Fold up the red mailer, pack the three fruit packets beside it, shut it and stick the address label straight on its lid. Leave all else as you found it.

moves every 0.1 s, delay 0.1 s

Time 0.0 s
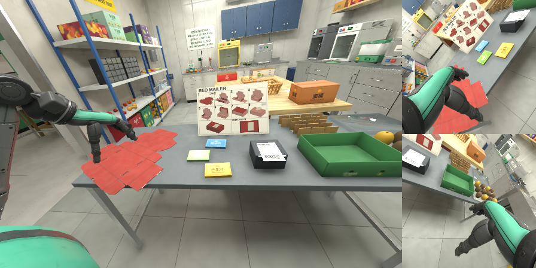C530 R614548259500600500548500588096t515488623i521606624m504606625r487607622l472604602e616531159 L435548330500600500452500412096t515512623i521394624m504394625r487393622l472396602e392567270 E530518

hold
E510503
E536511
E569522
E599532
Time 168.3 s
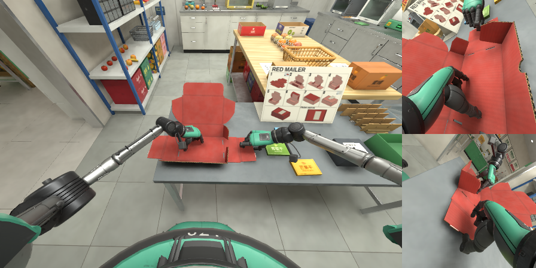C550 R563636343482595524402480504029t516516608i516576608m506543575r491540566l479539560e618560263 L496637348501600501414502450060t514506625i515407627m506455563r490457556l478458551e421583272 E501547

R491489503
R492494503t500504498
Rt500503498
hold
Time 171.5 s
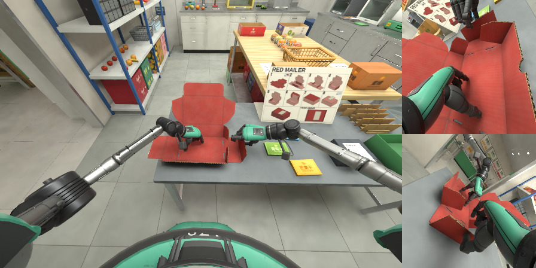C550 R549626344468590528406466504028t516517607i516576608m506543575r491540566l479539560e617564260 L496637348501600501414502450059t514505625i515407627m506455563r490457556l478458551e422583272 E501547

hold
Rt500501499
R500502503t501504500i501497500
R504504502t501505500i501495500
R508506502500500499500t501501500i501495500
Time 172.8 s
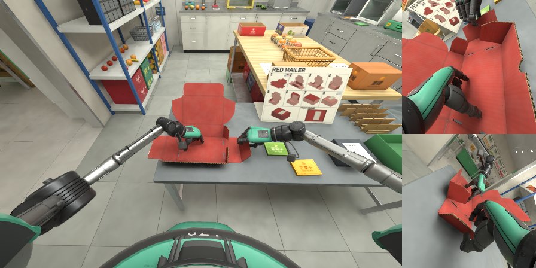C550 R556629343471591528405468504020t516518607i518564608m506543575r491540566l479539560e618564259 L496637348501600501414502450059t514505625i515407627m506455563r490457556l478458551e422583272 E501547

Ri501495500
Ri501495500
Ri500495500
Ri500495500
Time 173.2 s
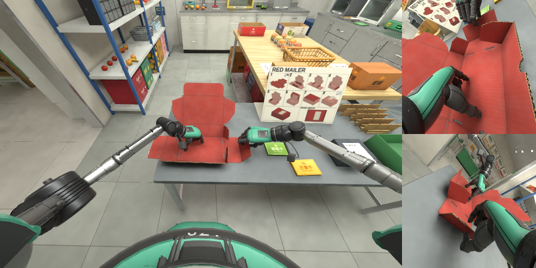C550 R556629343471591528405468504017t516518607i519557608m506543575r491540566l479539560e618564259 L496637348501600501414502450059t514505625i515407627m506455563r490457556l478458551e422583272 E501547

Rt500503500i500498499
Rt501510498i502492495m500500498r499500498l500500498
Rt501505500i500498500m500501500r499500500l500499500
Rt501505500i500499501
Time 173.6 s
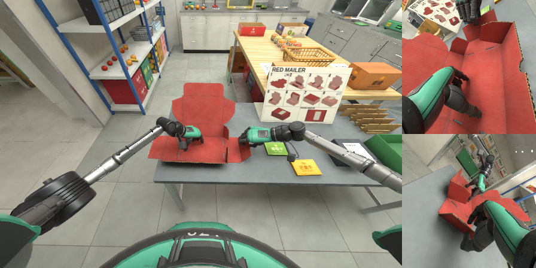C550 R556629343471591528405468504011t516522606i519552607m506543574r490540566l479539559e618564259 L496637348501600501414502450059t514505625i515407627m506455563r490457556l478458551e422583272 E501547

Rt501504501m500500501r500500501l500500501
Rt501505500
Rt501505500
Rt500505500
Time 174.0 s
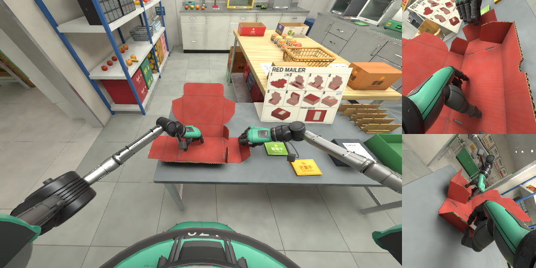C550 R556629343471591528405468504005t517528607i519551608m506544574r490540566l479539560e618564259 L496637348501600501414502450059t514505625i515407627m506455563r490457556l478458551e422583272 E501547

Rt500505498i500495497m500500499r500500499
Rt501511494i502489492m500500497r500500497l500500498
Rt502517489i504483487l501500497
Rt502517490i504484487m500500497r500500497
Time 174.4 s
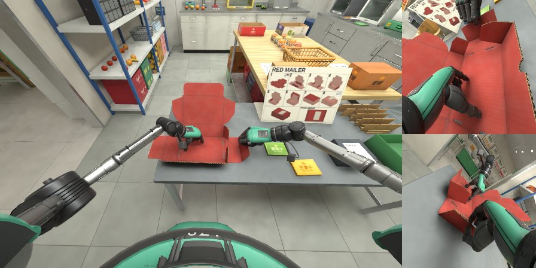C550 R556629343471591528405468504000t518534606i520549607m506544573r490540565l479539559e618564259 L496637348501600501414502450059t514505625i515407627m506455563r490457556l478458551e422583272 E501547

Rt502520488i504481485m500500497r500500497l501501497
Rm500500497r500500497
Ri505481484m500500497r500500497l500500498
Rm500500497r500501497l500500498
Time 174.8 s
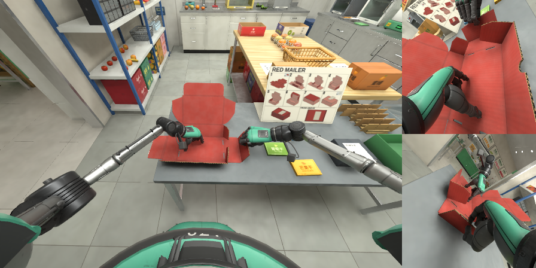C550 R556629343471591528405468504000t518535606i520549607m507544569r490540561l479540555e618564259 L496637348501600501414502450059t514505625i515407627m506455563r490457556l478458551e422583272 E501547

hold
Ri505481483m500500497r500501497l500501498
R500501503499500499500
Rm500500497r500501498l500501498
hold
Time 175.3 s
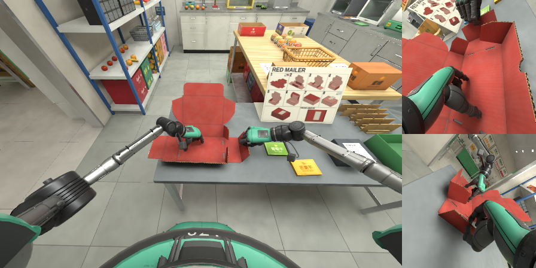C550 R556629343471592528405469504000t518535607i520549608m507544565r490541557l478541552e618564259 L496637348501600501414502450059t514505625i515407627m506455563r490457556l478458551e422583272 E501547

hold
R497498503499500494500m500501499r499502499l500501499
R494495503499500488500
R492493503499500485500e505482510
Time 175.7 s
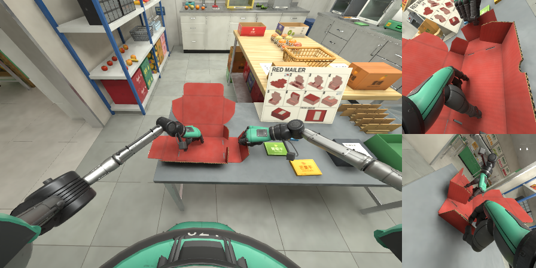C550 R555628343476593527403474504000t518535607i520549608m507544563r490542556l478542551e618563260 L496637348501600501414502450059t514505625i515407627m506455563r490457556l478458551e422583272 E501547

R492493503499500484500
R491493503499500485500
R491494503499500486500
R491494503499500487500
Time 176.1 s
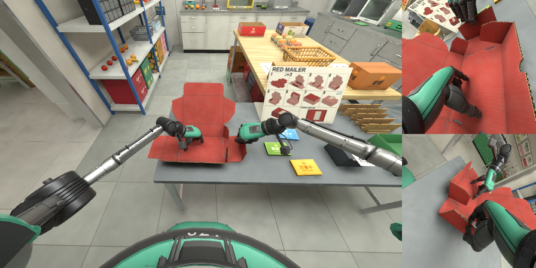C550 R552625343497596527400496504000t518535607i520549608m507545563r490543556l478542551e619556264 L496637348501600501414502450059t514505625i515407627m506455563r490457556l478458551e422583272 E501547

R491494503499500487500
R491494503499500486500
R490494503499500486500
R487494503499500484500
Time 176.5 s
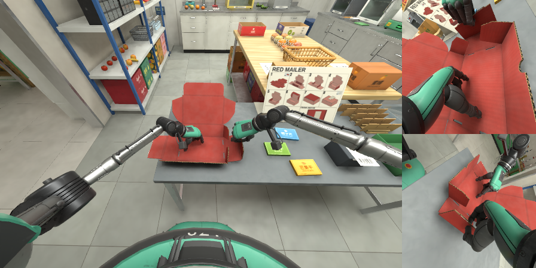C550 R549622343516595526401516504000t518535607i520549608m507545563r490543556l478542551e616554270 L496637348501600501414502450059t514505625i515407627m506455563r490457556l478458551e422583272 E501547

R484494503499500482500
R482494503499500481500
R482494503499500481500
R481496503499500483500
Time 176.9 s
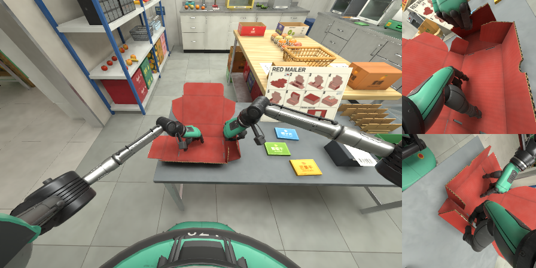C550 R543619344540588525409541504000t518535607i520549608m507545563r490543556l478542551e609553279 L496637348501600501414502450059t514505625i515407627m506455563r490457556l478458551e422583272 E501547

R480498503499500485500
R480500503499500485500
R482500504499500486500
R488500503499500492500
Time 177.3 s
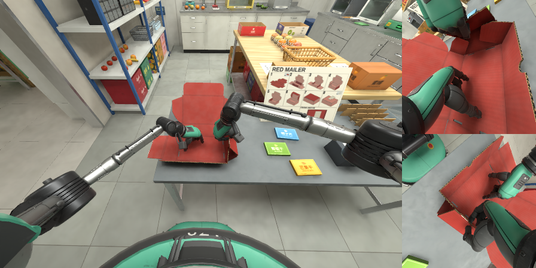C550 R536617344559577524420560503000t518535607i520549608m507545563r490543556l478542551e597553289 L496637348501600501414502450059t514505625i515407627m506455563r490457556l478458551e422583272 E501547

hold
hold
hold
R499501502t501511494i502489492 L496516497
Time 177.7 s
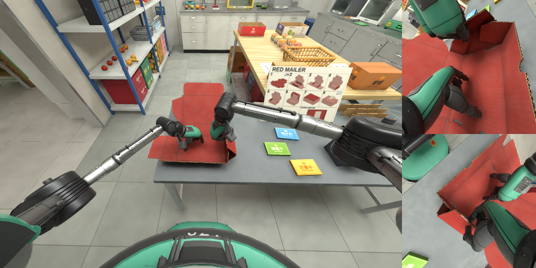C550 R535617344563574524423564504000t518535607i520549608m507545563r490543556l478542551e592553291 L496637348501600501414502450059t514505625i515407627m506455563r490457556l478458551e422583272 E501547

R497500502t500500499i500499500 L495510497
R497499502t500499500i500501500 L494505498
R497496501500501500500t500498500i500502501 L494498498
R498489501500504504500t500498500i500502501e504493500 L490484498497497499500t500489500i500507500
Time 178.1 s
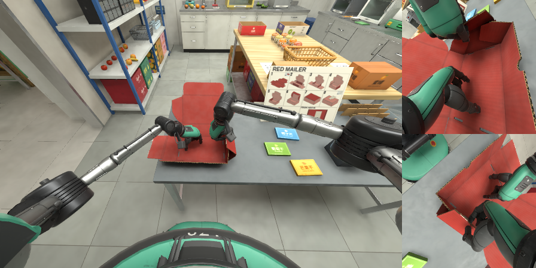C550 R534616343563574524423564503000t518534607i519550608m507545563r490543556l478542551e592553291 L495636346500600500413500450043t515492627i515415628m506455563r490457556l478458551e421583271 E501547

R499482501499506508500t500497500i500502501 L485467499494495498500t500500499i500499500
R500478501499508510500t499492501i498512500m500499504r500498504l501498503 L483457499493494497500t499522497i499479497m500501508r500502507l501502506
R500500499500500500500t499489500i498517499m500499506r500499504l500499503 L501501499500500500500
Rt498486501i497519498m500500506r500498507l501498506 Li500487497
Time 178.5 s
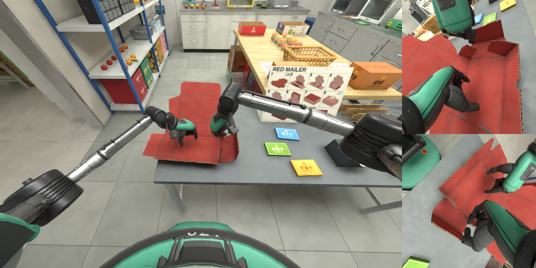C550 R533610343557580519418556509004t518530607i519554609m507544563r490543556l478542551e595550290 L490625345503600494417499445041t515490626i515413628m506456564r490458557l478459552e416579271 E501547

Rt497486506i498518499m500500506r500500504l500499503 Lm500500505
Rt497485513i497517508m500500506r500500504 Lm500500504r500500502l500500502
Rt499484515i498517517r500500502l500500502 Lr500500502
Rt501482510i499516515r500500502 Lr500500502l500500502
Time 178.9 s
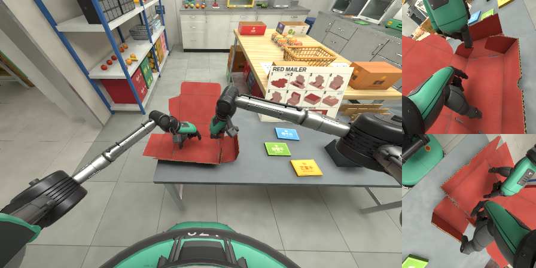C550 R533612343559578521420559507038t514509617i515581613m507544573r490541563l478540556e594551290 L491629346502600496415499447063t515506624i515401625m506457574r490459564l479460558e418581270 E501547

Rt501483504i500515508r500500502 Lr500500502
Rt501490501i501509502l501500502
Rt500497500r500499501 Lr500501501l501501501
R498497500500502502500t500502500 L495494501499499499500
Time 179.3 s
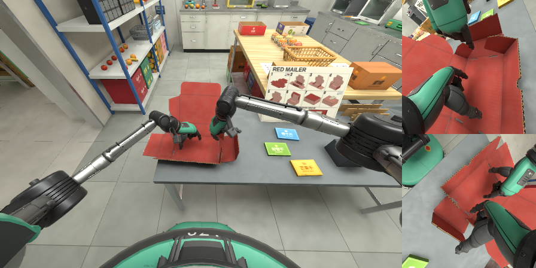C550 R533612343559578521420559507066t515491624i515599626m507544574r490541565l478539559e594551290 L491629346502600496415499447063t515506624i515400625m506456574r490459566l478460559e418581270 E501547

R495488500500506507500 L485481502496495496500
R493481500500509511500t500502500 L477471504494492493500
R492479500499510512500 L474468504493491492500
R491483500499510512500 L473473505493490492500
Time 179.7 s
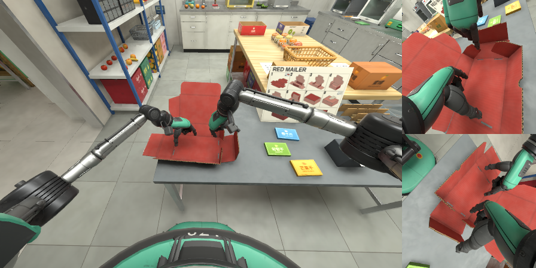C550 R531607343552584516415550515063t515494624i515599626m507544574r490540566l479540559e595551289 L485621347509599491420502440063t515506624i515400625m506456574r490460566l479461560e414579270 E501547

R488489501499510512500 L471482507492490492500
R487493501499511512500 L469489509492490492500
R486494501500511513500 L468490510492490491500
R486494501500510513500 L469491510492490491500
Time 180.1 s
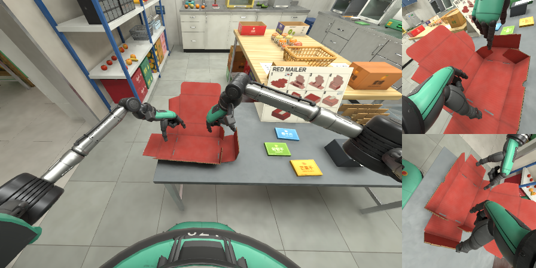C550 R525602343538592507410534528063t515494624i515599626m507544574r490540566l479540559e597551288 L473613349523596482430504428063t515506624i515400625m506456574r490460566l479461560e408576267 E501547

R487495500500510513500 L469491509492490491500
R488496500500510512500 L473493513493489490500
R490499501500509511500 L479497522494488489500
R492501502500509510500 L485499529495487488500
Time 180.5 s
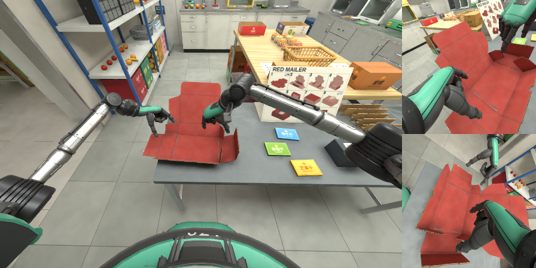C550 R519601343521598503411518541063t515494624i515599625m507544574r490540566l479540559e599554286 L461609355540589477443505418063t515506624i515400625m506456574r490460566l479461560e405575266 E501547

R494503502500509510500 L487500531495487487500
R494503502500508511500 L486500531495487487500
R494502501500508511500e506504494 L486501530495487487500
R495501501500507508500e504502496 L489501525496489490500
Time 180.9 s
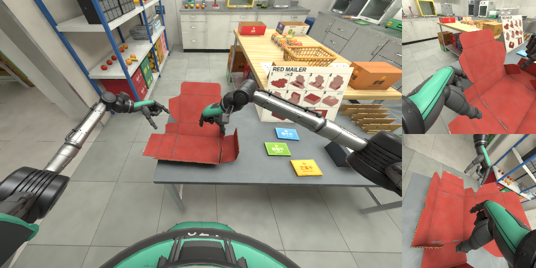C550 R515602344506600501415505552063t515494624i515599625m507544574r490540566l479540559e601557283 L456609368561577480461507408063t515506624i515401625m506456574r490460566l479461560e410575271 E501547

L495501513498494495500
R499500500
hold
hold
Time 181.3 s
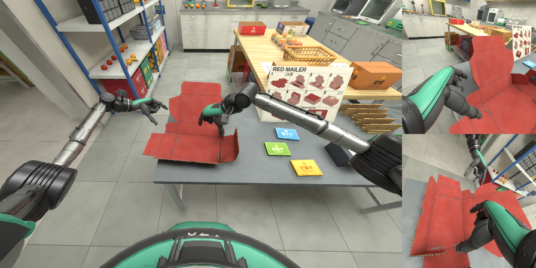C550 R514602344501600500417500556063t515494624i515599625m507544574r490540566l479540559e602558282 L454609373568572483469507405063t515506624i515400625m506456574r490460566l479461560e414574275 E501547

hold
hold
R500499498 L500499499
hold
R500499498
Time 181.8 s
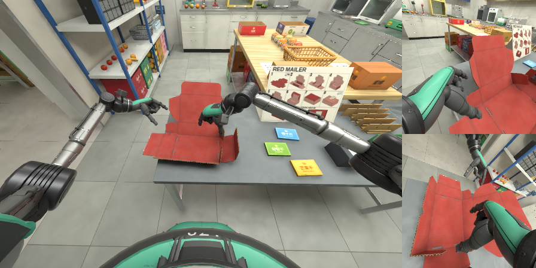C550 R514602344501600501417500556063t515494624i515599625m507544574r490540566l479540559e602558282 L454609373567572483469507405063t515506624i515400625m506456574r490460566l479461560e414574275 E501547

hold
hold
hold
R500502500 L500501499
R500508500e498516498 L500508499e502512499
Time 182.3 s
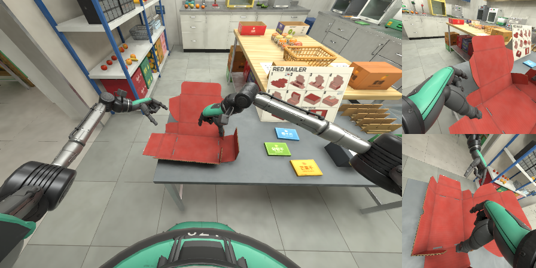C550 R514602344501600501417500556063t515494624i515599625m507544574r490540566l479540559e602558281 L454609372567572483469507405063t515506624i515400625m506456574r490460566l479461560e414574275 E501547

R500516500499500501500e496531498 L500517499e504524499
R500525500e496539498 L501525500e505532500
R500527501e497538498 L500527502e506532501
R500526501e497535499 L500526500e504530500
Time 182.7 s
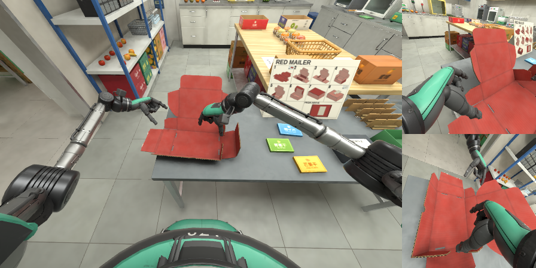C551 R514602342500600499417500556063t515494624i515599625m507544574r490540566l479540559e601562279 L454610371567572483469507405063t515506624i515400625m506456574r490460566l479461560e415577273 E501547

R500522500e498531500 L500522499e502528500
R500518499e499528502 L500518500e501526500
R500518499e499529502 L500518500e500527501
R500519500e498531502 L500519500e500528500
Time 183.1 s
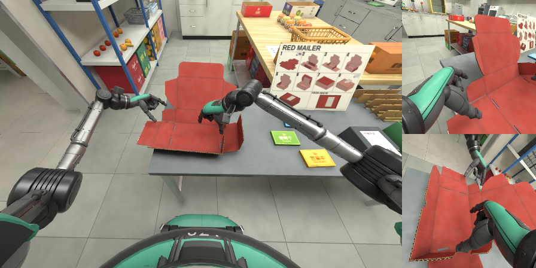C554 R514602338500600500417500556063t515494624i515599625m507544574r490540566l479540559e600565275 L454610367567572483469507405063t515506624i515400625m506456574r490460566l479461560e416577269 E501547

R500516500e498530503 L500515500e500528500
R500508500e498524503 L500507500e500523500
R500501500501500499500e498513501 L500500500
L500497500
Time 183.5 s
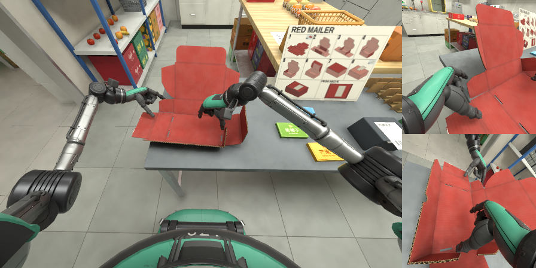C556 R514598334500600500417500556063t515494624i515599625m507544574r490540566l479540559e600567271 L454605362567572483469507405063t515506624i515400625m506456574r490460566l479461560e416579265 E501547

R500498499
hold
hold
E500495
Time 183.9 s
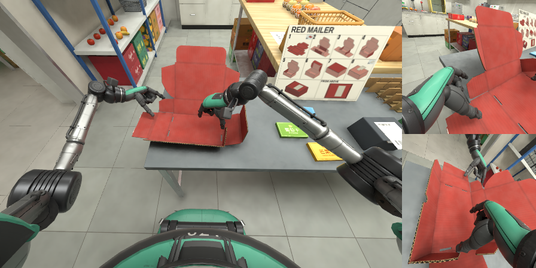C556 R514598334501600501417500556063t515494624i515599625m507544574r490540566l479540559e599568272 L454605363567572483469507405063t515506624i515400625m506456574r490460566l479461560e416580266 E501547

E500479
E500463
E499460
hold
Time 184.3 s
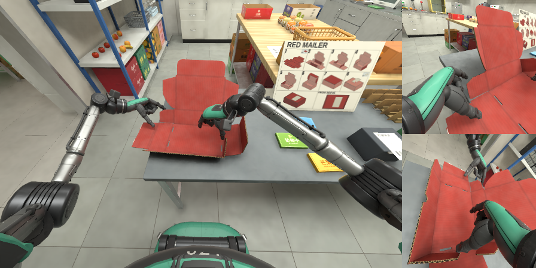C550 R514600333501600500417500556063t515494624i515599625m507544574r490540566l479540559e599570270 L454607361567572483469507405063t515506624i515400625m506456574r490460566l479461560e416581264 E501541

hold
hold
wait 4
R500499500 L500499500
Re501504502 L500498500e499506499
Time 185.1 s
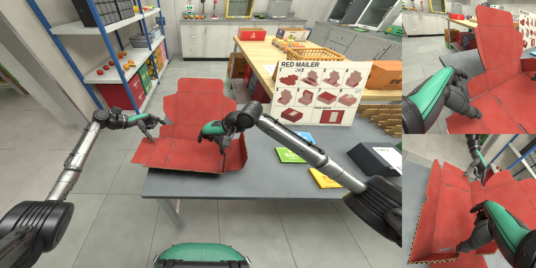C546 R513601332501600500417500556063t515494624i515599625m507544574r490540566l479540559e599572269 L453608360567572483469507405063t515506624i515400625m506456574r490460566l479461560e416583262 E501537

Re502509504 Le497512500
Re502513507 L500500499500500500500e495516500
Re502514508 L500499500e494517501
Re501515508 Le494517502
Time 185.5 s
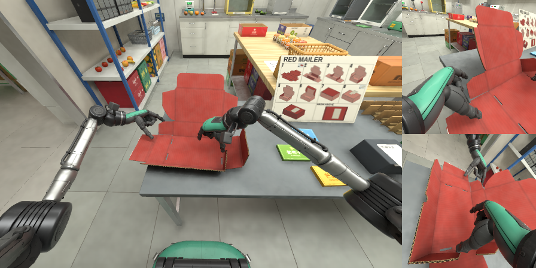C547 R513597330501600500417500556063t515494624i515599625m507544574r490540566l479540559e599570269 L453604358567572484469507405063t515506624i515400625m506456574r490460566l479461560e415583261 E501537

R500499500e501513508 L500500500e495515502
R500500500e501509505 Le497511502
hold
hold
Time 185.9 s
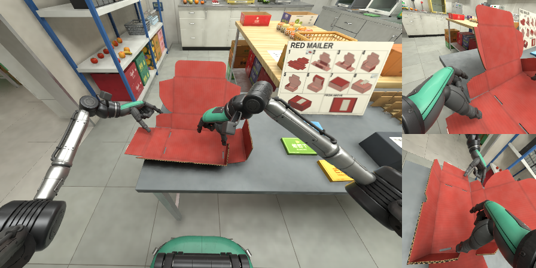C549 R513590327501600501417500556063t515494624i515599625m507544574r490540566l479540559e600569269 L453597355567572484469507405063t515506624i515400625m506456574r490460566l479461560e413582258 E501537

hold
hold
hold
E501499
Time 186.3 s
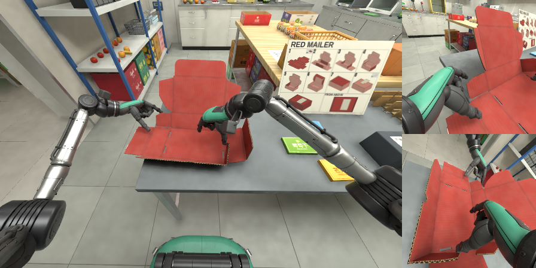C549 R513589327501600501417500556063t515494624i515599625m507544574r490540566l479540559e600568269 L453596355567572484469507405063t515506624i515400625m506456574r490460566l479461560e413581258 E501537

E505492
E511481
E514477
hold
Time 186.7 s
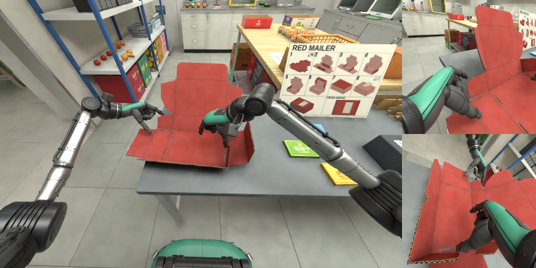C548 R515590326501600500418500557063t515494624i515599625m507544574r490540566l479540559e600569267 L455597355567572483468507406063t515506624i515400625m506456574r490460566l479461560e414582259 E502536

hold
hold
hold
hold
hold
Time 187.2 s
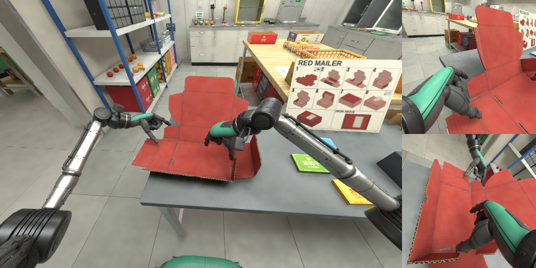C544 R519591324501600500420500560063t515494624i515599625m507544574r490540566l479540559e602570263 L460598356566572480464507407063t515506624i515400625m506456574r490460566l479461560e415583261 E504532

hold
R490509503500504501500 L497500509498501496500t500495500i500505500
R481519506499507502500 L495501516497503493500t501490500i500511498
R485524506 L496501512498503495500t501488496i500512494
R494523503 L498500504499501498500t501490496i500508497
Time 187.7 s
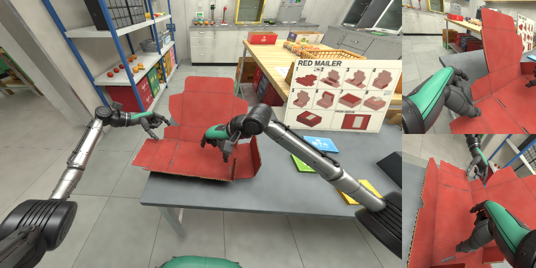C544 R514596326499600499424500565063t515494624i515599625m507544574r490540566l479540559e599572264 L459598360570567476462507408051t515499624i515409624m506456574r490460566l479461560e417581266 E504532

R499519499 Lt500483500i501515499m500500498r500500498l500499498
R500513499 Lt500501499i500501497m500500501r500499500l500499500
R501507500 Lt500499498i500500499m500500501r500499500
Lt500491500i500508498m500500499r500500499l500500499
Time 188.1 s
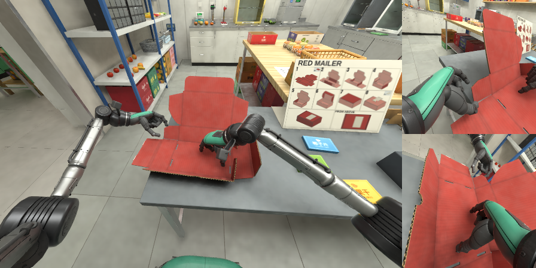C544 R513603327499600500424499565063t515494624i515599625m507544574r490540566l479540559e597575262 L459598360571566476462507408036t516489622i516420620m506456574r490460565l479461559e417580268 E504532

Rt499500500 Lt499503499i499497499m500500499r500501500l500501500
Ri500501500 Lt500501499i500498500
Lt500495497i500503499m500500498r500500499l500500499
R500506499 Lt501482496i502517497m500500497r500500497l501500497
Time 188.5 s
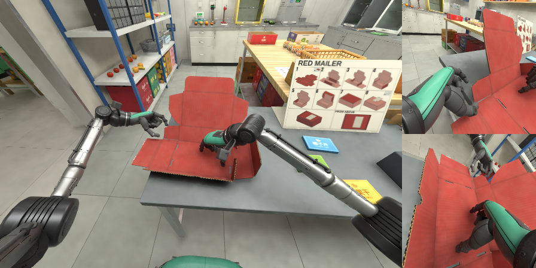C544 R513603327499600500424499565063t516494624i515600626m507544574r490540566l479540559e597575262 L459598360571567476462507408036t516489621i515418620m506456573r490460566l479461559e418580267 E504532

R500509499 Lt501485497i502514497m500500497
R501512499 Lt501492498m500500497r500500497l501499497
R501514499t499502501 Lt500508495i500493496m500500504r500500502l500500502
Ri500502499 Lt499508489i499492492r500500502l500500502
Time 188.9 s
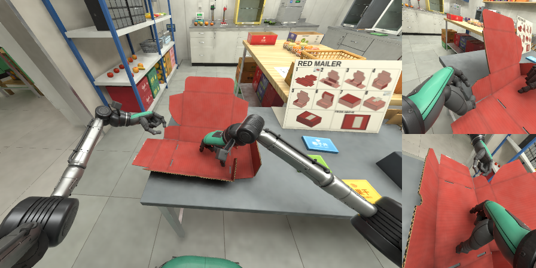C544 R513603327499600500424499565064t515492624i515599626m507544574r490540566l479540559e597575263 L459598360571567476462507408013t516472617i517433617m506456570r490460562l479461556e418581268 E504532

R502514499 Lt498511492i498489493m500500504l500501502
Rt500506501i500499500 Lt499512503i498487505r500500502l500500502
Rt501513502i501491502m500500497r500500498l500500498 Lt498511508i499492507
R502515500t501515502i501488503r500500497 Lt499506506i500494506
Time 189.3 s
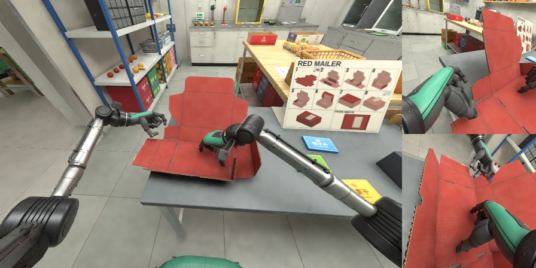C544 R513603327499600500424499565064t514493624i514599625m507544574r490540566l479540559e597575263 L459598360571567476462507408034t515487613i515418615m506456574r490460565l479461559e418581268 E504532

R502517500t501512502i501490502m500500497l501500497 Lt498503503i500498502
R502518499t501510502i501494502m500500497r500500497 L503499503498502501500t499501501
R502519499t500514502i500491502m500500497r500500497l501501498 L508498504495506503500t501501501
Rt501516502i501489502m500500497l500500498 L512496504493508505500
